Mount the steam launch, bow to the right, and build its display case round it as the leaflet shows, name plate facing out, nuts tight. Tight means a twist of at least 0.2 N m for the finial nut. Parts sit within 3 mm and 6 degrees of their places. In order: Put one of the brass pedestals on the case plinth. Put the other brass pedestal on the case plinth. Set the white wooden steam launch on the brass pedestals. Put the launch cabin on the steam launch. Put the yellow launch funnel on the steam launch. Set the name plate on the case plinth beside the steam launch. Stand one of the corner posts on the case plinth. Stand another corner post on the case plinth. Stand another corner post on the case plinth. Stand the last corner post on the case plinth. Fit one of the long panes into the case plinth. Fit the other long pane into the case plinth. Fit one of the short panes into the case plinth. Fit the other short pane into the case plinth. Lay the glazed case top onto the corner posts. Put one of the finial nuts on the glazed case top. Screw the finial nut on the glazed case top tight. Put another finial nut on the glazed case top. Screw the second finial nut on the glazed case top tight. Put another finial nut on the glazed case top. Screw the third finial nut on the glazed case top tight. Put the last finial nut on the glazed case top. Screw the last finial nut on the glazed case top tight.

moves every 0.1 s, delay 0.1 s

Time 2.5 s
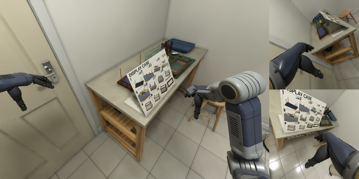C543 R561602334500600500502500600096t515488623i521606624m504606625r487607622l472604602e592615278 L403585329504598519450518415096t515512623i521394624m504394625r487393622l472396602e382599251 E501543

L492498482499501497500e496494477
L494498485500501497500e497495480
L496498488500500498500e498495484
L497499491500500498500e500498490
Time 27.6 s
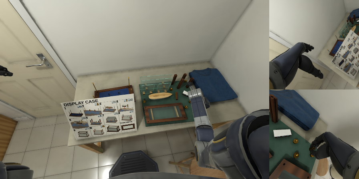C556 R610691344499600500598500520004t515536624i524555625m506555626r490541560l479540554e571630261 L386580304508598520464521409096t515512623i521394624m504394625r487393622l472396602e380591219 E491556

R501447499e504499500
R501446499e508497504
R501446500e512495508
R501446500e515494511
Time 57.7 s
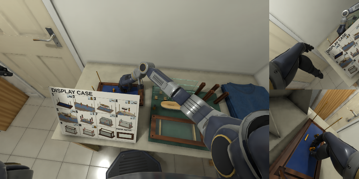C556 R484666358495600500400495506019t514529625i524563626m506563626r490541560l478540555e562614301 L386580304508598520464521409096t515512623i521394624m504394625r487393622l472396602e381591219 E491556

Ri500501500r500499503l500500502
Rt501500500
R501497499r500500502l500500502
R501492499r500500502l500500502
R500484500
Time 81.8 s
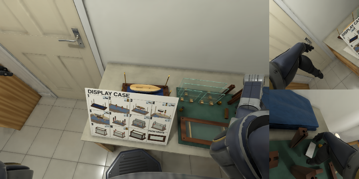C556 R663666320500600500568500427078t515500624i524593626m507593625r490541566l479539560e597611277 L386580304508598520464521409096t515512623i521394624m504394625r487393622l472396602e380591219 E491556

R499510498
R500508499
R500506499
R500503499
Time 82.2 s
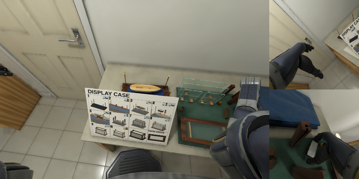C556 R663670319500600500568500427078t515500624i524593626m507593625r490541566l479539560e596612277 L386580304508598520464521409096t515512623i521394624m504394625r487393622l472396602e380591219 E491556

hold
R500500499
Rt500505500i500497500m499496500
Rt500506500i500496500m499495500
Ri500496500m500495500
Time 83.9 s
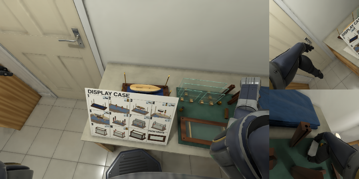C556 R663670319500600500568500427058t515511625i523585626m506584626r490541563l479539557e596612276 L386580304508598520464521409096t515512623i521394624m504394625r487393622l472396602e380591219 E491556

R499490499t500508499r500500497l500500498
R500493499
R500496499m500495499r500501497l500501498
hold
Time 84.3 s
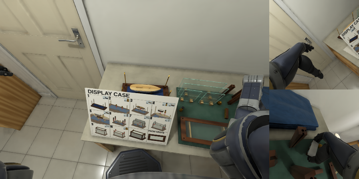C556 R663665319500600500568500427058t515510624i524584626m506583625r490541559l479540554e596612276 L386580304508598520464521409096t515512623i521394624m504394625r487393622l472396602e380591219 E491556

hold
Rt500509500r499501498l500501498
R500499499
R500495499
R500489499
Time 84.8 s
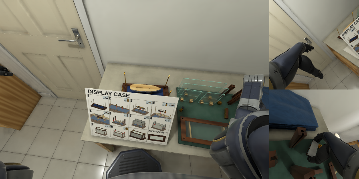C556 R663665319500600500568500427058t515510624i524584626m506583625r490542556l478542551e596612276 L386580304508598520464521409096t515512623i521394624m504394625r487393622l472396602e380591219 E491556

R500478499
R500469499
R500465499e509493499
R500466499e509492499
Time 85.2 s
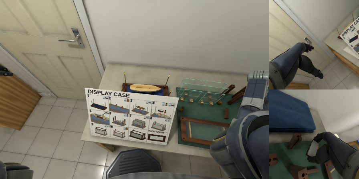C556 R663658319500600500568500427058t515510624i524584626m506583625r490542556l478542551e597611275 L386580304508598520464521409096t515512623i521394624m504394625r487393622l472396602e380591219 E491556

R500474499e506493501
R500483499e504495501
R499492499
hold
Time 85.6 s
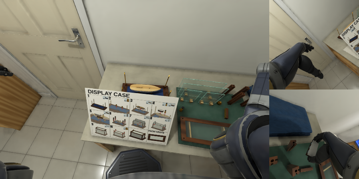C556 R663645319500600500568500427058t515510624i524584626m506583625r490542556l478542551e600608275 L386580304508598520464521409096t515512623i521394624m504394625r487393622l472396602e380591219 E491556

hold
hold
hold
B500499500
B498492500
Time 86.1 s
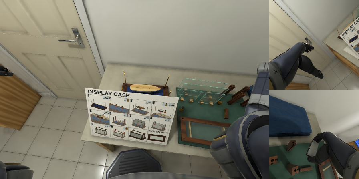C556 R663644319500600500568500427058t515510624i524584626m506583625r490542556l478542551e600608275 L386580304508598520464521409096t515512623i521394624m504394625r487393622l472396602e380591219 E491556

B496480499
B493466499
B491455499
B489448498
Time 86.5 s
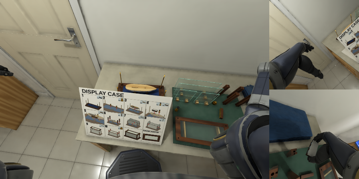C556 R664643319501600500568500427058t515510624i524584626m506583625r490542556l478542551e600608275 L387581304508598520465521409096t515512623i521394624m504394625r487393622l472396602e380591219 E492556

B488446498
B489449498
R497497499 B491456499
B493466499
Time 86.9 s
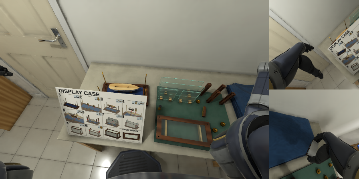C556 R662645319500600500568501427058t515510624i524584626m506583625r490542556l478542551e596608275 L385579304507598520464521409096t515512623i521394624m504394625r487393622l472396602e376591219 E491556

B496480499
B499493500
hold
hold
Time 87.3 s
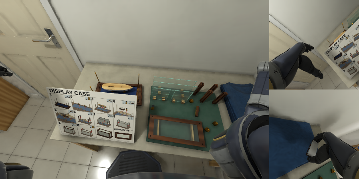C556 R661644319500600500568501427058t515510624i524584626m506583625r490542556l478542551e598608275 L385579304507598520464521409096t515512623i521394624m504394625r487393622l472396602e378591219 E491556

hold
hold
hold
hold
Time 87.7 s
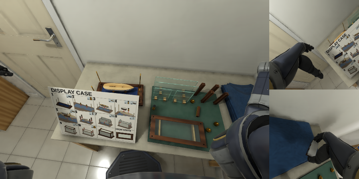C556 R663644319500600500568500427058t515510624i524584626m506583625r490542556l478542551e601608275 L386580304508598520464521409096t515512623i521394624m504394625r487393622l472396602e380591219 E491556

hold
hold
R496497500500496500500
R493495501500492500500
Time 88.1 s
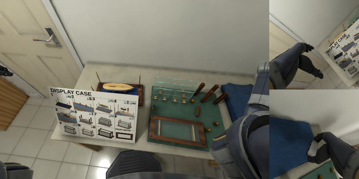C556 R663644319500600500568500427058t515510624i524584626m506583625r490542556l478542551e601608275 L386580304508598520464521409096t515512623i521394624m504394625r487393622l472396602e380591219 E491556

R487492503500485500500
R480490505500479500500
R474488507500475499500
R470487508499472499500
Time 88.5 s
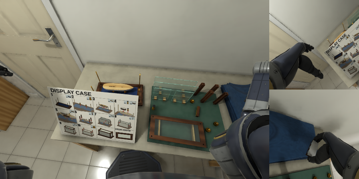C556 R655640321500600500585500448058t515510624i524584626m506583625r490542556l478542551e597613270 L386580304508598520464521409096t515512623i521394624m504394625r487393622l472396602e380591219 E491556

R466487508499471499500e489513481
R464488509500471499500e489512482
R462488509500471499500e486512484
R460489509500472499500e485511486
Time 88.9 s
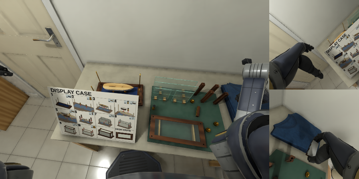C556 R640634326503600500600497491058t515510624i524584626m506583625r490542556l478542551e592619262 L386580304508598520464521409096t515512623i521394624m504394625r487393622l472396602e380591219 E491556

R457490509500472499500e485510488
R455490509500471499500e485509489
R453490509500471499500e485508490
R451491510501472499500e486508492
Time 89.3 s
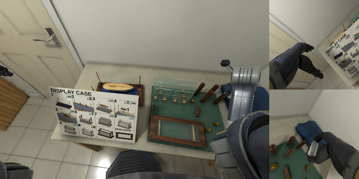C556 R620630330505600502594495535058t515510624i524584626m506583625r490542556l478542551e585624256 L386580304508598520464521409096t515512623i521394624m504394625r487393622l472396602e380591219 E491556

R450492510501472499500e487507494
R448492511501471499500e489505496
R447493510501471499500e492504498
R446494510501472500500e495502501
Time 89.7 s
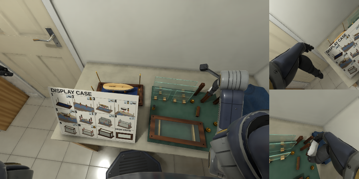C556 R597626335506600505569492572058t515510624i524584626m506583625r490542556l478542551e580627253 L386580304508598520464521409096t515512623i521394624m504394625r487393622l472396602e380591219 E491556

R445494511501472500500e500500504
R445494511500471500500
R445494510500471501500
R444495510501472501500
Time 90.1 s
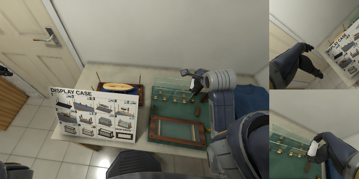C556 R572623340504600508532491594058t515510624i524584626m506583625r490542556l478542551e579627255 L386580304508598520464521409096t515512623i521394624m504394625r487393622l472396602e380591220 E491556

R444496511500473501500e512492520
R444496511500473501500e515489526
R444497510500473501500e512488531
R444498510499473501500e508487535
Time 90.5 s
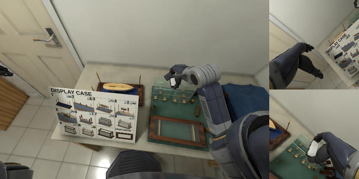C556 R546622345500600509489491599058t515510624i524584626m506583625r490542556l478542551e584623265 L386580304508598520464521409096t515512623i521394624m504394625r487393622l472396602e381591219 E491556

R444499511499474501500e504485538
R443500511499475501500e499485539
R443501510499475501500e494484540
R443501510499475501500e490483540
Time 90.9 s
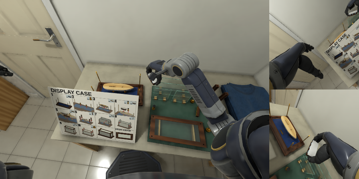C556 R520622349497600506451494587058t515510624i524584626m506583625r490542556l478542551e586617282 L386580304508598520464521409096t515512623i521394624m504394625r487393622l472396602e381591219 E491556

R443503510499475501500e484482540
R444505511499475500500e479481538
R444508510499475500500e474481536
R445511509499474500500
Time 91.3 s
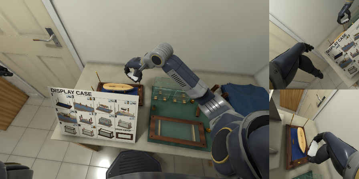C556 R494624354497600502421496561058t515510624i524584626m506583625r490542556l478542551e579609300 L386580304508598520464521409096t515512623i521394624m504394625r487393622l472396602e381591219 E491556

R447516509499474500500
R450522509500475500500
R457529508500477500500
R466534507500480500500
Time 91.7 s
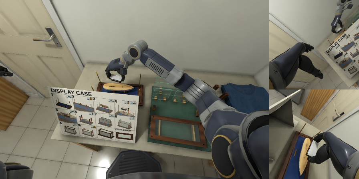C556 R471633357498600499403499525058t515510624i524584626m506583625r490542556l478542551e564601313 L386580304508598520464521409096t515512623i521394624m504394625r487393622l472396602e381591219 E491556

R478535505500485501500
R488531503500490501500
R496522501501495500500
R501512500
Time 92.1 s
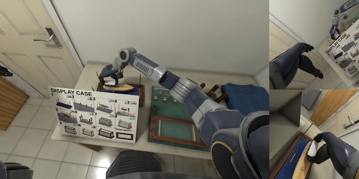C556 R462646358499600497400499505058t515510624i524584626m506583625r490542556l478542551e550600315 L386580303508598520464521409096t515512623i521394624m504394625r487393622l472396602e381591219 E491556

R502505500
hold
R501500499
hold
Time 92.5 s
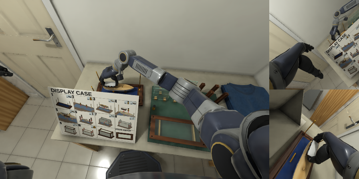C556 R461649359499600498400499504058t515510624i524584626m506583625r490542556l478542551e549601314 L386580303508598520464521409096t515512623i521394624m504394625r487393622l472396602e381591219 E491556

hold
hold
R502498499
hold
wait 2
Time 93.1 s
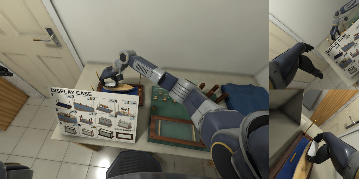C556 R462649359499600498400499504058t515510624i524584626m506583625r490542556l478542551e549601314 L386580303508598520464521409096t515512623i521394624m504394625r487393622l472396602e381591219 E491556

R502500499
R503500500500500501500
R504500500
R504501500500499501500
R504502500500499502500
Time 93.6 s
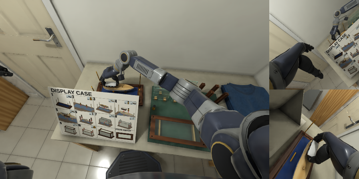C556 R462650359498600498400498504058t515510624i524584626m506583625r490542556l478542551e550602314 L386580303508598520464521409096t515512623i521394624m504394625r487393622l472396602e381591219 E491556

R504502501
R503502500
R502503499
R501503499
